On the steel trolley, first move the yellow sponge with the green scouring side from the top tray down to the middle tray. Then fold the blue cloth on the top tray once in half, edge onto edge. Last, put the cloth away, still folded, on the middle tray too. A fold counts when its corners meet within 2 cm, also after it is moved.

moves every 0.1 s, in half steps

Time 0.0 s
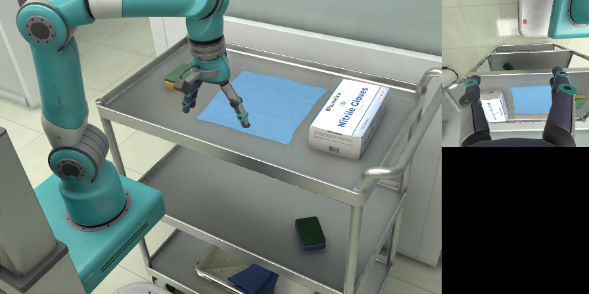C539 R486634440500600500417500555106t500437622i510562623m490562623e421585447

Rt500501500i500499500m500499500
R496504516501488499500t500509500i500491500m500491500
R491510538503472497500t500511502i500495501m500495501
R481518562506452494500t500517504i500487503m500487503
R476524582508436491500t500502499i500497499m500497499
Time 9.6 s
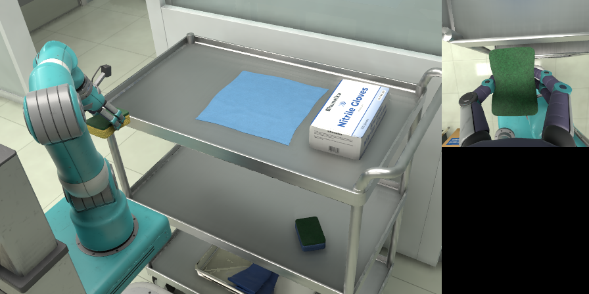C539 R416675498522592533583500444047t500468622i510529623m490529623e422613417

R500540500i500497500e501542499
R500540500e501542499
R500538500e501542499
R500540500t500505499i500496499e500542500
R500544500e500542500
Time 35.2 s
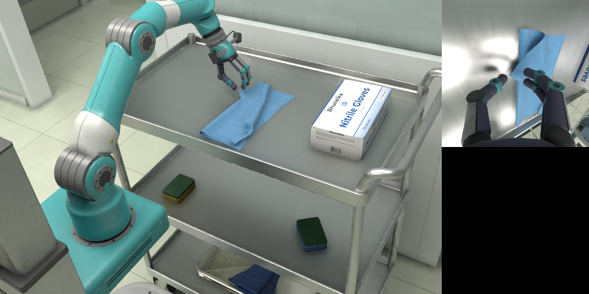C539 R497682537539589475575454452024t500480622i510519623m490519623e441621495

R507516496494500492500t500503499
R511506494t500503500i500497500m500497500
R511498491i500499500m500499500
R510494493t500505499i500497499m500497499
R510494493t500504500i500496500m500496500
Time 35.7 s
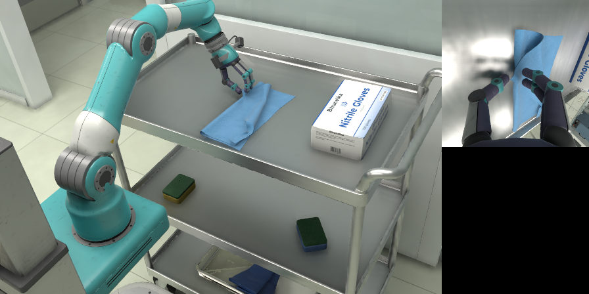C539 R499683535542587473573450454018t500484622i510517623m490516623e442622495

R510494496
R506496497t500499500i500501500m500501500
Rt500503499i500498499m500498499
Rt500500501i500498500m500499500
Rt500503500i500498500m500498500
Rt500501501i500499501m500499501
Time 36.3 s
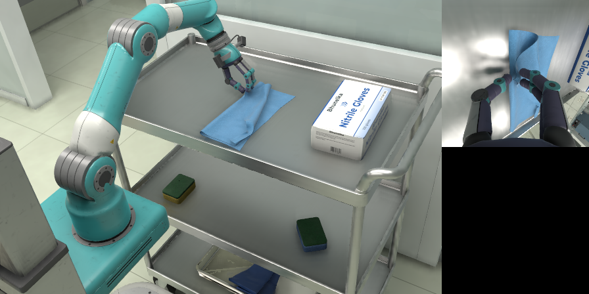C539 R500682535542587473573450454010t500488622i510513623m490513623e442621495

Rt500504500i500497500m500496500
Rt500504500i500496500
Rt500505500i500496500m500495500
Rt500505500i500496500m500496500
Rt500504500i500496500m500496500
Rt500505500i500496500m500495500
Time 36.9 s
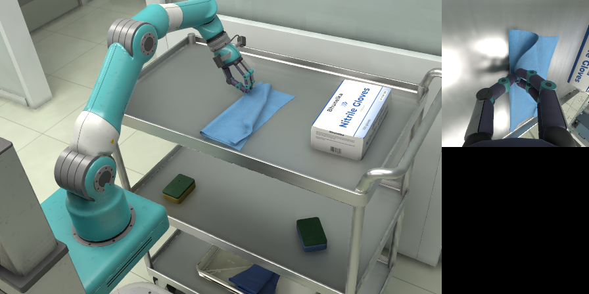C539 R500682535542587473573450454000t500494622i510508623m490507623e442621495

Rt500505500i500496500
Rt500505500i500496500m500495500
Ri500495500m500494500
Rt500502499i500494499m500493499
Ri500493499m500493499
Rt500507497i500495498m500494497
Rt500512495i500494497m500493496
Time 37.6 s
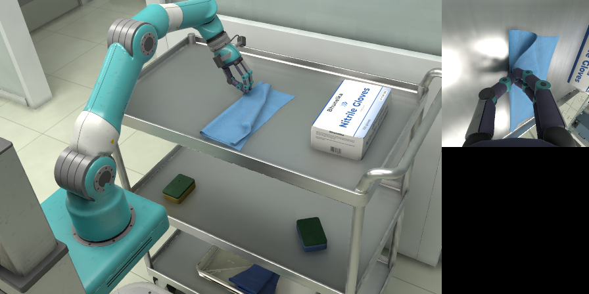C539 R500682535542587473573450454000t500495624i510504624m490504625e442621495

Rt500515493i500492495m500490495
R500502500m500490495
hold
R500502500
R499502501
hold
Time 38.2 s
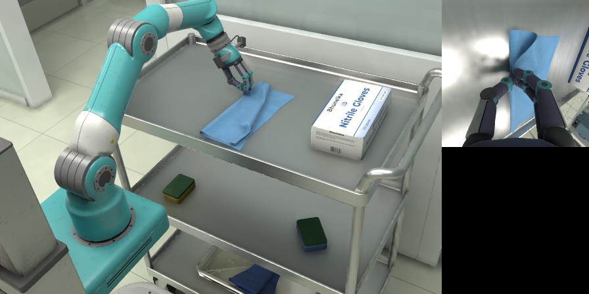C539 R500683535542587473573450454000t500497623i510504624m490504624e442622495

R500500500
hold
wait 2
R520488494521500510500
R541478487541502521500
R552474481551504528500
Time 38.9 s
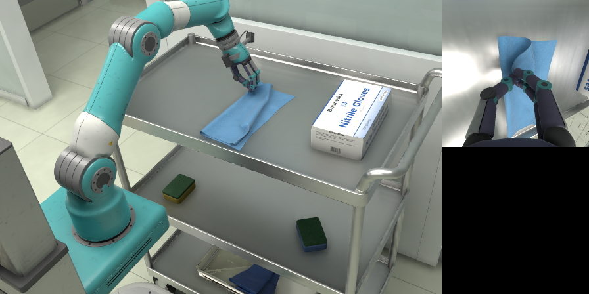C539 R506680533532594491577468445000t500497623i510504623m490504624e445618490

R555478484554504530500
R556484485554502530500
R556490485556502532500
R556498485554504533500
R556504485553504532500
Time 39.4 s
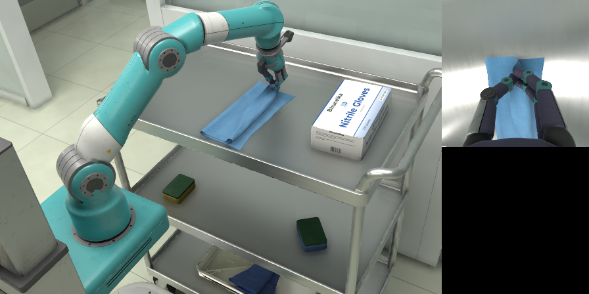C539 R520677530505592539576522439000t500497623i510504623m490504624e459620476

R555512487548502531500
R552518487541502526500
R545522488528502517500
R534520491514500508500
R518514496
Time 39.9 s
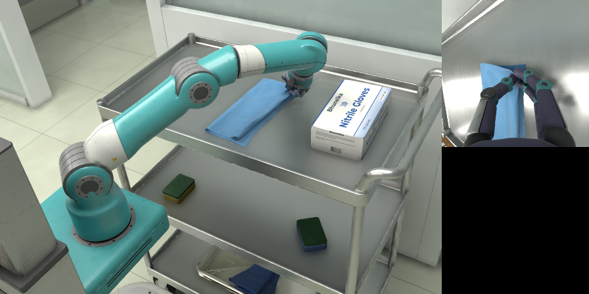C539 R532682527491578562570550448000t500498623i510504623m490504624e475636470

hold
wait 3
Rt500509495i500493497m500492496
Rt500499498i500501499m500500498
Rt500489500i500510500m500509499
Rt500485500i500513500m500513499
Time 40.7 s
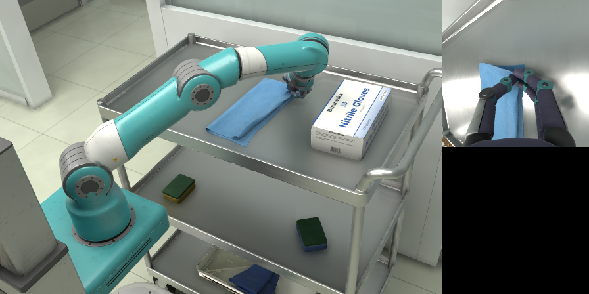C539 R532682527491578562570549448000t500495622i510506623m490505623e475637470

Rt500484500i500513500m500514500
Rt500491500i500507500m500508500
Rt500497500m500503500
hold
R501500499497500497500
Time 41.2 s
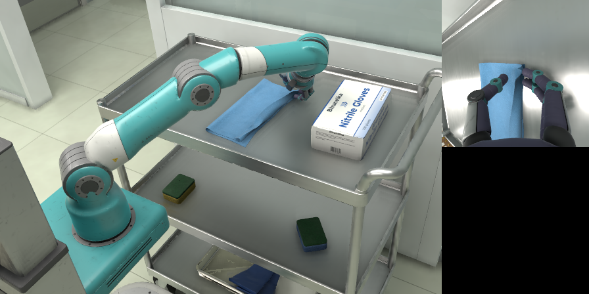C539 R532682527491578562570549448021t500482622i510517623m490517623e475637470

R504502499490500490500
R503502500479500482500
R501500504464500471500
R502500507454500464500
R502502507450498462500
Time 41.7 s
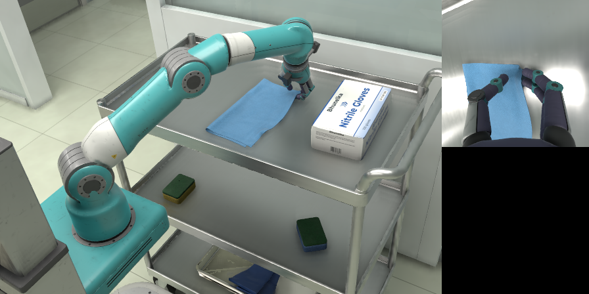C539 R533683527508591540577520439020t500482622i510517623m490517623e469631475

R506504506453498465500
R510504504461498471500
R513504501474498481500
R518506498
R517498494
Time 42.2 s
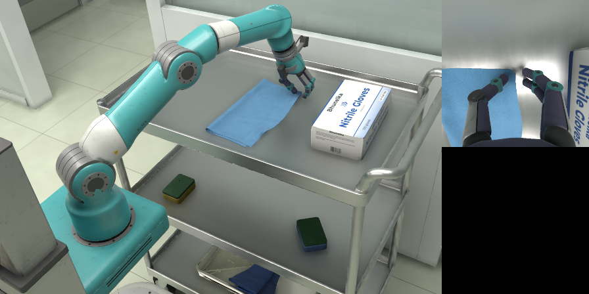C539 R537684527528595513579485440020t500482622i510517623m490517623e466633483

R510484493
R500470494
R491460494
R486460495
R486466495
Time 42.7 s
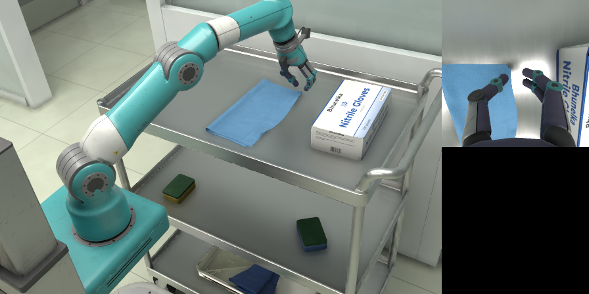C539 R536676525528595513579485440020t500482622i510517623m490517623e466632482

R493478496
R497490497
hold
hold
hold
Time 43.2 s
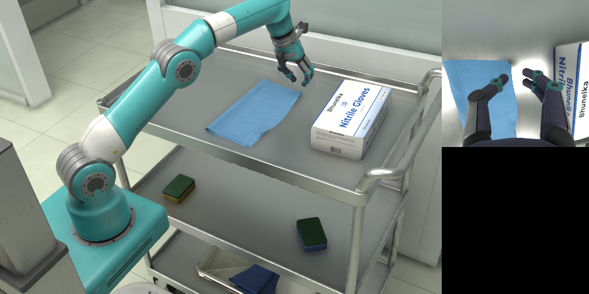C539 R535673525528595513579485440020t500482622i510517623m490517623e465630482

R480502486493482499500t500495500i500505500m500505500
R454502469484460502500
R433498454479440505500
R424500446477428506500
R419502440476422507500
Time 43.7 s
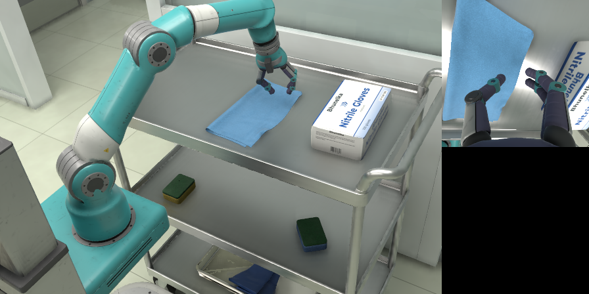C539 R520673514520597510597481487030t500477622i510522623m490522623e455616475

R414502439477420509500
R416502440480420512500
R416502440482420513500
R417502442485422513500
R421500443487424513500
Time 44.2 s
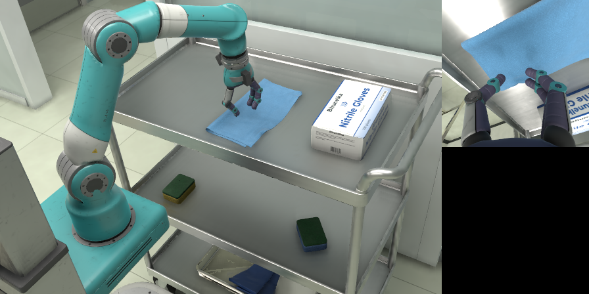C539 R497674498506600503580493559030t500477622i510522623m490522623e439604464

R436500454489438511500
R454502467492454509500
R477502483496476507500
hold
R500500500
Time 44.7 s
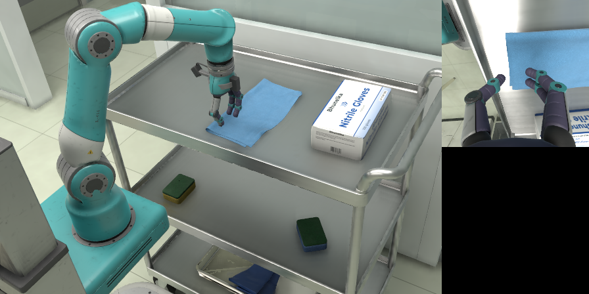C539 R488674492500600500561500579030t500477622i510522623m490522623e433601460

R500500500500500500500
hold
R503502500
R506518497503500497500
R508536497506498494500
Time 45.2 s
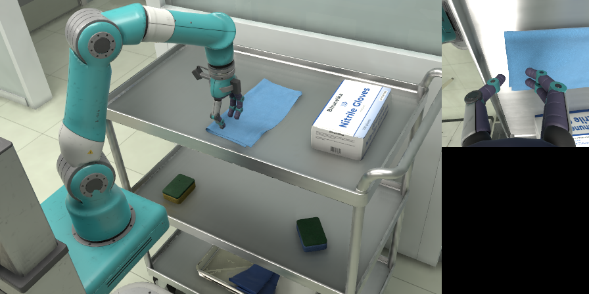C539 R489677492502600502561498580030t500477622i510522623m490522623e433601460

R508540497507498496500
R508538497507500496500
R504532499
R501524499
R501522501
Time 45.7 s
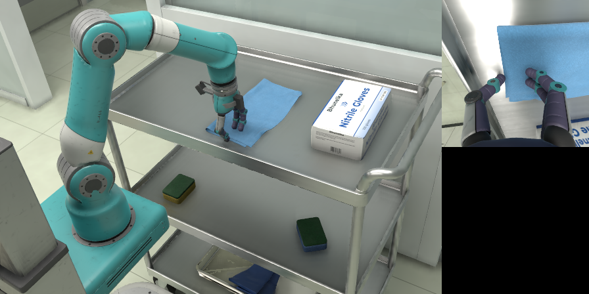C539 R490685491504600505560493580030t500477622i510522623m490522623e435601460

R500522500
R501518501
R503512503t500498502
R503508503t500497502
R501506501
Rt500497502
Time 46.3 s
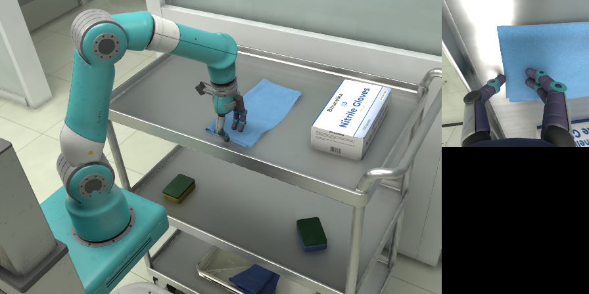C539 R490685491504600505560494580029t500478621i510522623m490522623e435601460

R501506501t500501501i500498500m500498500
Rt500502500
R501504501503500497500t500506499i500495499m500495499
R503504503t500508498i500494499m500494499
R503504503504498499500t500506499i500496499m500496499
R503504503504498499500t500506499i500495499m500495499
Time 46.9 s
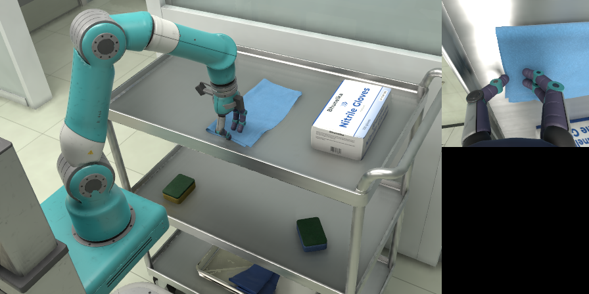C539 R491686492505600506560492580018t500484620i510517622m490517622e435601460

R503502503503500497500t500505499i500495499m500495499
R501504504t500505499i500495499m500495499
R501504504t500504499i500496499m500496499
R503504503t500503500i500496500m500496500
R503504503t500503500i500497500m500497500
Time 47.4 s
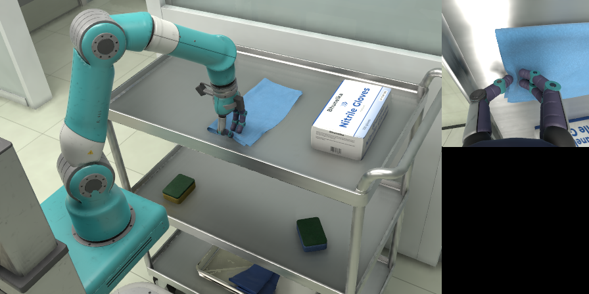C539 R491686492506600508560490580007t500490619i510511621m490511621e435601460

Ri500497500m500497500
R501504501t500503500i500497500m500497500
hold
Rt500502500i500497500m500497500
Rt500503500i500497500m500497500
